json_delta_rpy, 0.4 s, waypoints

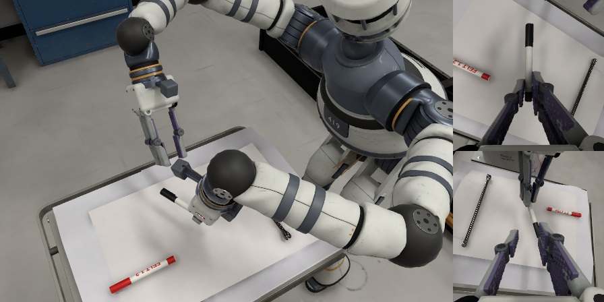R 511 -23 935, 5 59 -81, 98 14 17, 33. L 506 96 874, 4 -40 -92, -89 -44 15, 12. Camera 672 487 1512, -33 -59 -74, -87 50 -1

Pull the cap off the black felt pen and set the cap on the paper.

{"right": {"position": {"x": -2.4, "y": 27.4, "z": -38.4}, "rotation": {"roll": -10.2, "pitch": -4.0, "yaw": 4.7}}, "left": {"position": {"x": -18.7, "y": 13.8, "z": 0.0}, "rotation": {"roll": 0.3, "pitch": 0.6, "yaw": -10.2}, "grip": 0.08}}
